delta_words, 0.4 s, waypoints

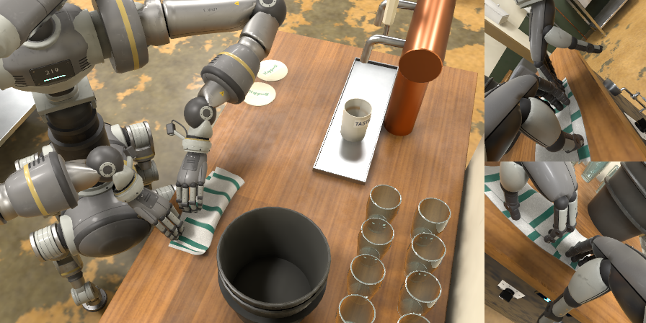R -197 953 643, -4 100 3, 93 5 -36, 81, tips 13 -10 103, 18 89 104, 3 90 105, -11 90 103, -24 88 86. L -133 951 701, 7 97 -22, 28 19 94, 44, tips 11 -11 105, 18 -68 105, 4 -68 105, -11 -68 102, -23 -70 92. Camera 1869, -1 76 65, 100 1 0

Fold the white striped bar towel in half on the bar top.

R left 3 down 2 near 10 tipaway 0t500500500i500500500m500499500r500499500l500499501 L right 1 down 4 near 1 tipaway 0 open 1t503501500i499499501m500500500r500499500l500500500
